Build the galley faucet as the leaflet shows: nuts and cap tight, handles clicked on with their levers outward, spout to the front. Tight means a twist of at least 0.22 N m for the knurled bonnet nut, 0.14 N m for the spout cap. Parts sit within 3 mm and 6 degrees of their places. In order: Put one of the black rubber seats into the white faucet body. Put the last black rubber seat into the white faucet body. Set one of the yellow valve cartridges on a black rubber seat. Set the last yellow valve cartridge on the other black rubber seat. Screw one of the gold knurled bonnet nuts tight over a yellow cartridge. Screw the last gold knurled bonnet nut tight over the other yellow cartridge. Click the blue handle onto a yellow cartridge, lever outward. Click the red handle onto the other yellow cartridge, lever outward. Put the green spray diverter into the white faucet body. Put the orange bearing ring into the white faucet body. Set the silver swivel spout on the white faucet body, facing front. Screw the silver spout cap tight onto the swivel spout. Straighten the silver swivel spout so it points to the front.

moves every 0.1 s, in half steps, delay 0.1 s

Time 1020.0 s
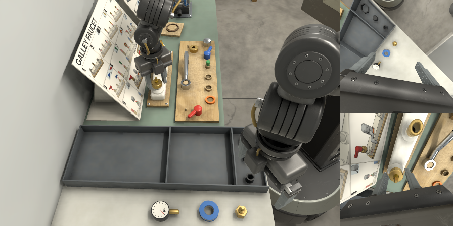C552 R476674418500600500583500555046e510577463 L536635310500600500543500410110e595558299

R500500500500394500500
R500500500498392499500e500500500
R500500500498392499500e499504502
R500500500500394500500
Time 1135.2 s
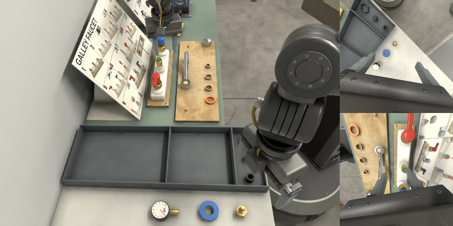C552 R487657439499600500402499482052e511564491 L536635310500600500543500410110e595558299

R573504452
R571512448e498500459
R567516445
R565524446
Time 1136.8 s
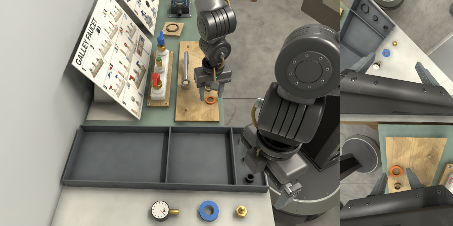C552 R523684409500600500402500482052e510582459 L536635310500600500543500410110e595559299

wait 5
R499502502
R499506502
R500512503
R502514501
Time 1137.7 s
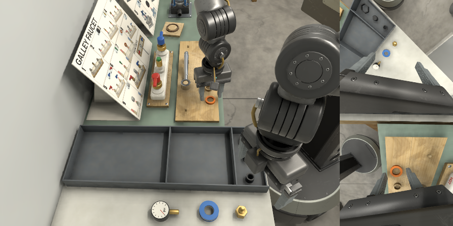C552 R522684409500600500402500482052e510582459 L536635310500600500543500410110e595559299

R500514500
R500512500
R500510500
R501508498
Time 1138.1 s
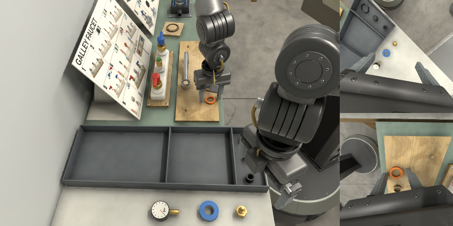C552 R522687409500600500402500482052e510585459 L536635310500600500543500410110e595559299

hold
hold
hold
R502500501500500500494
hold
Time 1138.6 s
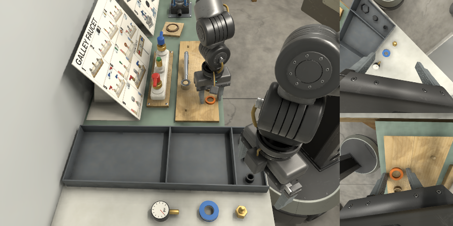C552 R522688409500600500402499482052e510585459 L536635310500600500543500410110e595559299

hold
R500498500500500500494
hold
R500500500500500500494
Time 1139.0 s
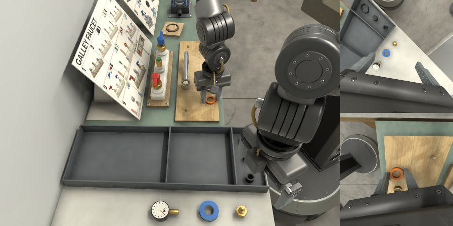C552 R523688409500600500402499482040e510585459 L536635310500600500543500410110e595559299

hold
R500500500500500500494
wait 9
R499484502
R495466504
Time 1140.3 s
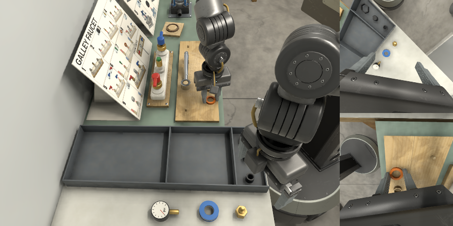C552 R523688409499600500402499482035e510585459 L536635310500600500543500410110e595559299

R489448509
R480436517
R471432526
R462434534
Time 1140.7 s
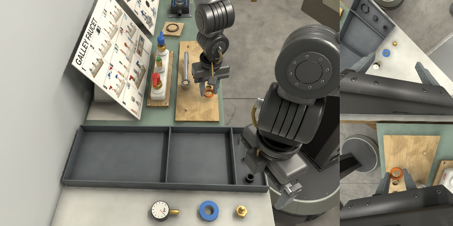C552 R520678411499600500402499482035e510578463 L536635310500600500543500410110e595559299

R453442540e499452552
R446448543
R441456546
R439462547
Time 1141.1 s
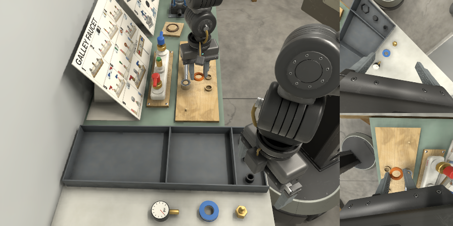C552 R511666419499600500402499482035e510568473 L536635310500600500543500410110e595558299

R436468547
R435474549
R433480550
R432484552500500500500
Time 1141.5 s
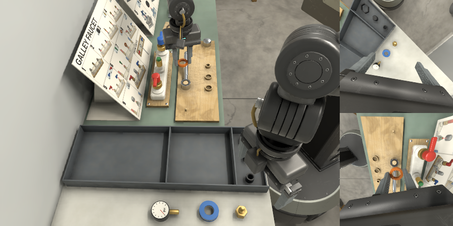C552 R498659429500600500402500482035e510564483 L536635310500600500543500410110e595559299

R431492551
R433504550e501500518
R445520541
R459530529
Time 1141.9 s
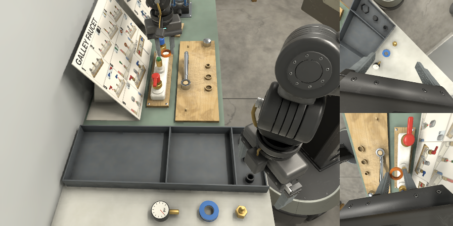C552 R484657439500600500402500482035e511564489 L536635310500600500543500410110e595559299

R477534518
R490530507
R499518502
R500506500
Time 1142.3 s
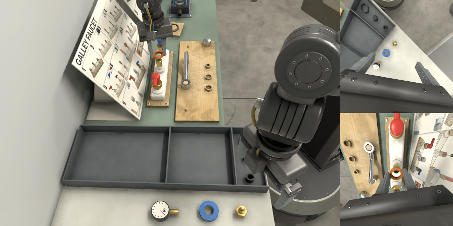C552 R478664444500600500402500482035e510568490 L536635310500600500543500410110e595559299

hold
hold
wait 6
R503502500
R503506500
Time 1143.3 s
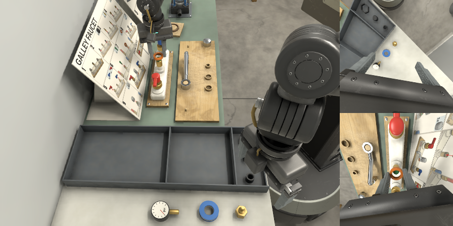C552 R478664444500600500402500482035e510568490 L536635310500600500543500410110e595559299

R503510500
R500512500
R500512500
R500510500e496516502
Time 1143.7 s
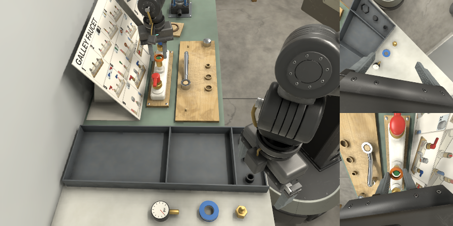C552 R478667444500600500402500482035e509570490 L536635310500600500543500410110e595559299

R500510500
R500512500
R500512500
R500512500
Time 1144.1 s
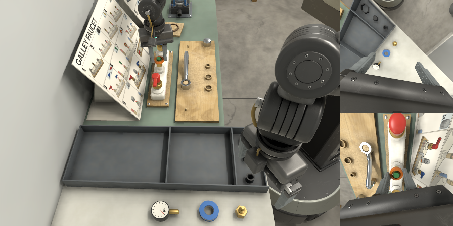C552 R478669444500600500402500482035e509572490 L536635310500600500543500410110e595558299

R500512500
R500512500
R500512500
R502512501
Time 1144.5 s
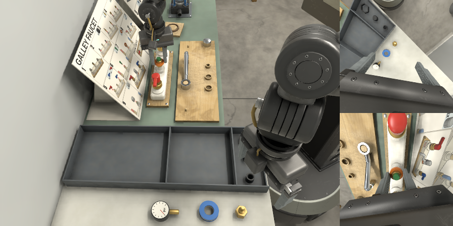C552 R478672444500600500402500482035e509574489 L536635310500600500543500410110e595558299

R502510501
R500510500
R500512500
R501512498
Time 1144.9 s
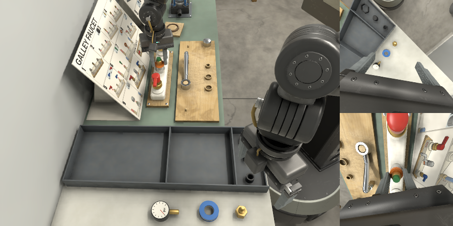C552 R478674444500600500402500482035e508575489 L536635310500600500543500410110e595558299

R500512500
R500510500
R502508501
R500506500
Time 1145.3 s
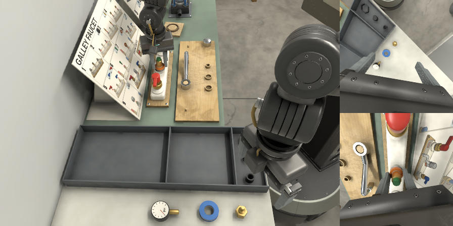C552 R478676444500600500402500482035e508577489 L536635310500600500543500410110e595558299

R500504500
hold
hold
R500500500
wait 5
R500502500
hold
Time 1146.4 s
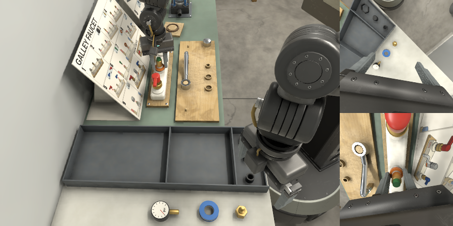C552 R478677444500600500402500482035e508578489 L536635310500600500543500410110e595558299

R500504500
hold
hold
hold
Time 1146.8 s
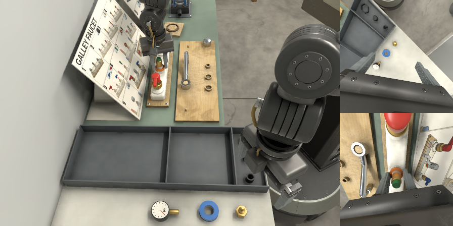C552 R478678444500600500402500482035e508578488 L536635310500600500543500410110e595558299

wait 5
R502500501500500500518
hold
R500500500
hold
hold
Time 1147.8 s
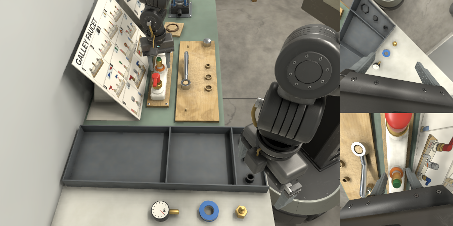C552 R478678444500600500402500482053e508578489 L536635310500600500543500410110e595558299

hold
R500486500
R500470500
R503452500500502500500
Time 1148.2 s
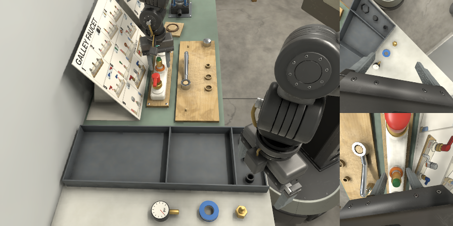C552 R478676444500600500402500482053e508578489 L536635310500600500543500410110e595558299

R507440498500504500500
R512432494500506500500
R517432487501510498500
R534448478501512498500
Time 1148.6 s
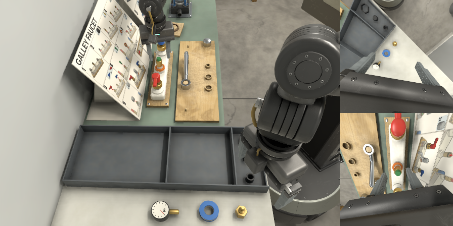C552 R479664443499600500401499486053e509571491 L536635310500600500543500410110e595558299

R549470467500512500500
R557498463500512500500
R557516463500512500500
R554534463500512497500
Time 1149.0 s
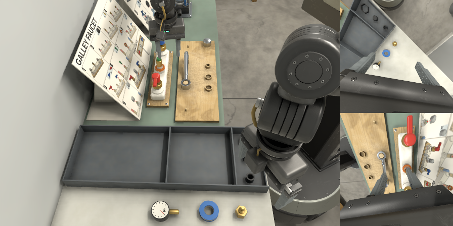C552 R489659436499600500400499495053e510567490 L536635310500600500543500410110e595558299

R550544465498512499500
R543556472500512500500
R534562478500510500500
R523560485500508500500
